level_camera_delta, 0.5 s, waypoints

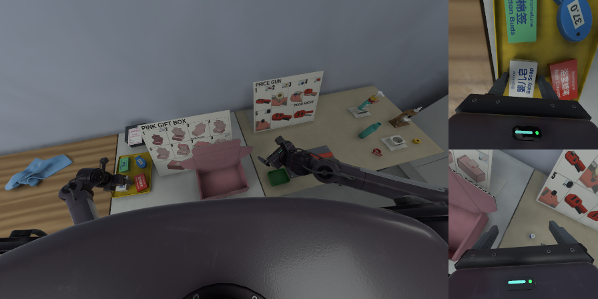R 214 621 332, -24 73 64, 75 -28 60, 110. L -529 776 213, -1 99 13, 99 0 13, 64. Base. Camera 797, 0 88 47, 100 0 0

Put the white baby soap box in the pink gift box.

R500500500 L501498500500500500476
